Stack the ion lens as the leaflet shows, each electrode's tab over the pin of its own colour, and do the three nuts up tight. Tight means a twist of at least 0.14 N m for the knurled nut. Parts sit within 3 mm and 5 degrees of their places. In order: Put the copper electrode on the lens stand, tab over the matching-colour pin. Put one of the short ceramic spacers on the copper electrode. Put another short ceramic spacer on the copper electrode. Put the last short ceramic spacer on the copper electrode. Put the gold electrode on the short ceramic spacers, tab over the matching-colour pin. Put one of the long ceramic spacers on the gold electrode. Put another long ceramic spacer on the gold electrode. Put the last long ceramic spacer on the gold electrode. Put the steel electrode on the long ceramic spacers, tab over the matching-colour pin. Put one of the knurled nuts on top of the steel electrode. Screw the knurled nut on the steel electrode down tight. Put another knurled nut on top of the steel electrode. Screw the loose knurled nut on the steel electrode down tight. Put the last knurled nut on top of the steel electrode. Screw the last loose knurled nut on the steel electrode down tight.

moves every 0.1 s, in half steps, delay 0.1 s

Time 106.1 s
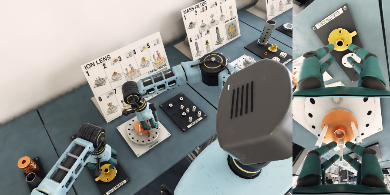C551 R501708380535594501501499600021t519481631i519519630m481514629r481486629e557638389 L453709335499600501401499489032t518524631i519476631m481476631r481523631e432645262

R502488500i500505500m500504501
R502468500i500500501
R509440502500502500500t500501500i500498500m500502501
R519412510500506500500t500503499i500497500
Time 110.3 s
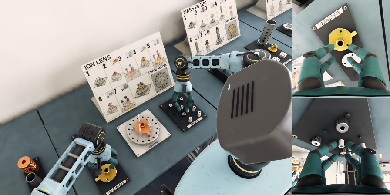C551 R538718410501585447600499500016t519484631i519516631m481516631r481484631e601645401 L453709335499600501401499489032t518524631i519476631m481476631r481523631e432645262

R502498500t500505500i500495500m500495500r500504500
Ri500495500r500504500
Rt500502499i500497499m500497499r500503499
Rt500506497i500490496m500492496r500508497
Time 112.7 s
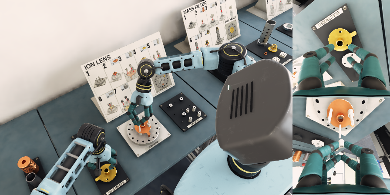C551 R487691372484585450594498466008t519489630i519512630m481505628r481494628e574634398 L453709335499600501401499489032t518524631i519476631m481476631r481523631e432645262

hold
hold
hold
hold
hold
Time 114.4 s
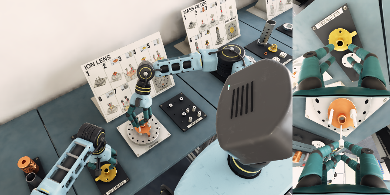C551 R486693372483585450594499466008t519489630i519512630m481505628r481494628e573636398 L453709335499600501401499489032t518524631i519476631m481476631r481523631e432645262

R504508499
R504508499
R502510500
R502512500
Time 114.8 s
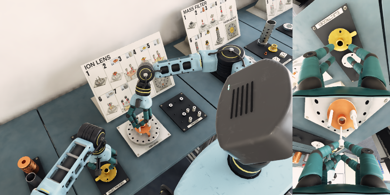C551 R487694372483585450594499466008t519489630i519512630m481505628r481494628e573636398 L453709335499600501401499489032t518524631i519476631m481476631r481523631e432645262

R502512500
R504508499
hold
hold
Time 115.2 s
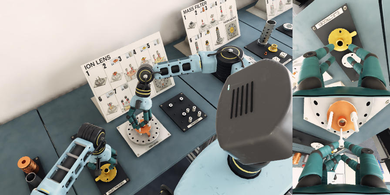C551 R486696372483585450594499466008t519489630i519512630m481505628r481494628e572637398 L453709335499600501401499489032t518524631i519476631m481476631r481523631e432645262

hold
R504510499
R502522500
R502534500
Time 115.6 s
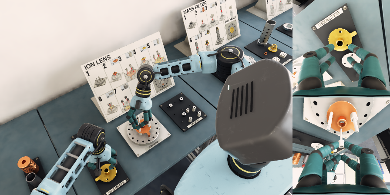C551 R486697372483585450594499466008t518488630i519512630m481505628r481494628e573637398 L453709335499600501401499489032t518524631i519476631m481476631r481523631e432645262

R504542499
R504542499
R504540499
R504530499
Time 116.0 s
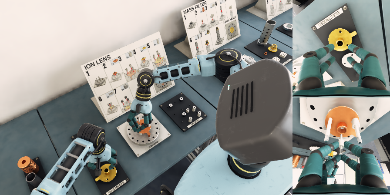C551 R486703372483585449594498466008t518488630i519512630m481505628r481494628e572640397 L453709335499600501401499489032t518524631i519476631m481476631r481523631e432645262

R504522499
hold
hold
hold
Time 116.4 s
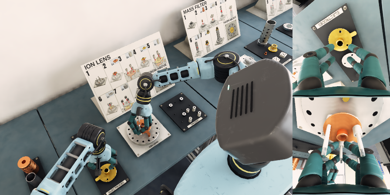C551 R486707372483585450594499466008t518488630i519512630m481505628r481494628e571643397 L453709335499600501401499489032t518524631i519476631m481476631r481523631e432645262

Rt500506497i500489495m500494497r500505497
Rt500502499i500496498m500498499r500502499
Rt500499500i500501500m500501500r500499500
Rt500497500i500504500m500503500r500497500
Rt500495500i500505500m500505500r500495500
Rt500493501i500508501m500509502r500492502
Rt500493501i500508501m500510502r500491502
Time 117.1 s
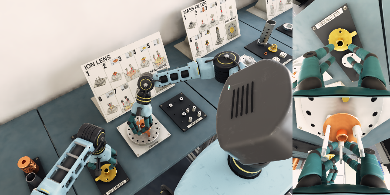C551 R487707372483585450594499466014t518485630i519515630m481509628r481490628e571643397 L453709335499600501401499489032t518524631i519476631m481476631r481523631e432645262

R502500500t500493501i500509501m500509502r500492502
R502498500t501494501m500506502
R502482500i500506501r500497501
R502460500
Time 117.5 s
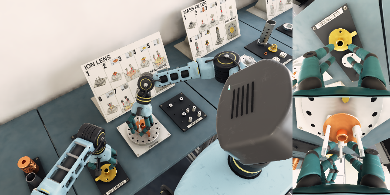C551 R487707372483585450594499466028t519478631i519522630m481518630r481482630e571643397 L453709335499600501401499489032t518524631i519476631m481476631r481523631e432645262

R506430501t500504499i500495499m500496499r500504499
R518412506500504500500t499509498i500487497m500489497r500511497
R549420525507520496500t499502500i500498500m500498500r500501500
R583444546515540492500t500504499i500494499m500495499r500505499e597442526
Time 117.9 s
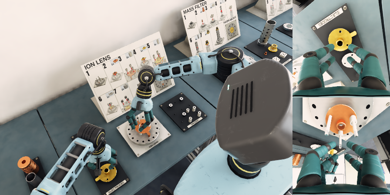C551 R488697372482585450593499464019t519482630i519518630m481514630r481486629e573638398 L453709335499600501401499489032t518524631i519476631m481476631r481523631e432645262

R608476562523564486500t500497501i500503502m500507502r500493502e621438522
R620502569526580479500i500502501m500506501
R623522573528592472500t500498501
R619536576527598467500
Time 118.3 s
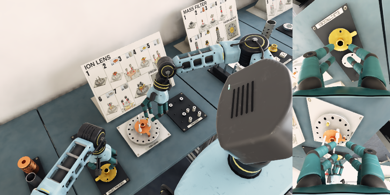C551 R504693383475592470575499434022t518480631i519519631m481518631r481482631e591629402 L453709335499600501401499489032t518524631i519476631m481476631r481523631e432645262

R618544578524600463500
R618548580519600460500
R617548581513590462500
R609546576508580465500e532496494
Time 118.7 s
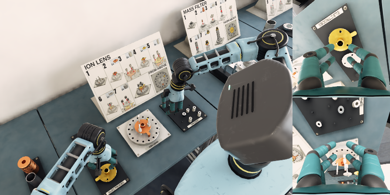C551 R524700396484598493528498404023t519480631i519520631m481520631r481481631e605624401 L453709335499600501401499489032t518524631i519476631m481476631r481523631e432645262

R594548565504562472500
R576552551503546479500
R551550533503528485500
R530546515
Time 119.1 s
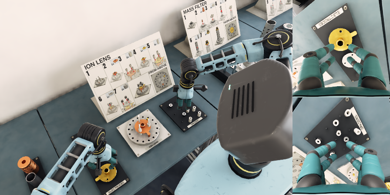C551 R539708406497600498494498400023t519480631i519520631m481520631r481481631e610624400 L453709335499600501401499489032t518524631i519476631m481476631r481523631e432645262

R514530505
R506516501
R504506499500500500500
hold
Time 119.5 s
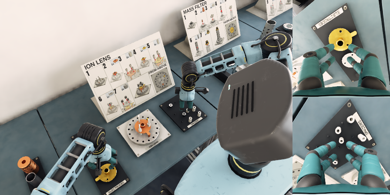C551 R541713408500600499490499400023t519480631i519520631m481520631r481481631e610626400 L453709335499600501401499489032t518524631i519476631m481476631r481523631e432645262

R501500498
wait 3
R500498498
hold
R500498498
hold
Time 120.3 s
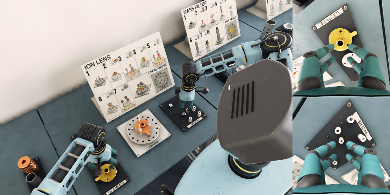C551 R541713408500600499490499400023t519480631i519520631m481520631r481481631e610626400 L453709335499600501401499489032t518524631i519476631m481476631r481523631e432645262

hold
R500516498
R500532498
R500540498
R500534498
